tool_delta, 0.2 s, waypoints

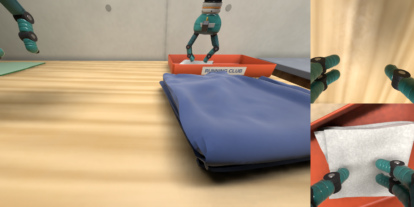R 184 97 513, -1 99 11, -93 -5 36, 35, tips 0 -27 145, 12 26 146, -12 26 146. L -244 22 218, 8 100 -5, -10 6 99, 62, tips 0 40 146, 12 -39 147, -12 -39 147. Base. Head 0 32. Camera 154, 0 53 85, 100 0 0

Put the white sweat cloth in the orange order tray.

R500505504502498501501t500499500i500500500m500500500 L500500500500500500501t500500500i500500500m500499500 B500500500
